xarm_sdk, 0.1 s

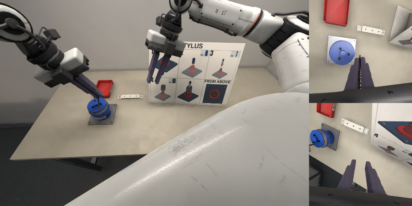R 443 -211 180, -4 38 -92, -27 -89 -36, 26. L 495 11 165, 0 -30 -95, -20 -94 29, 3. Base. Head -30 53. Camera 134 -37 490, 52 -30 -80, -50 -86 0
right.set_servo_cartesian([443.4, -210.6, 179.6, -158.8, 8.2, -13.9])
right.set_gripper_position(175)
left.set_servo_cartesian([494.9, 11.0, 165.2, 163.0, -3.3, -10.8])
left.set_gripper_position(22)
base.move(0.0, 0.0, 0.0)
head.move(-30.2, 53.1)

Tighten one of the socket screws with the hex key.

right.set_servo_cartesian([443.5, -210.6, 180.3, -158.8, 8.2, -13.9])
left.set_servo_cartesian([499.5, 12.1, 165.5, 167.2, 2.8, 11.7])
left.set_gripper_position(0)
head.move(-30.1, 53.0)
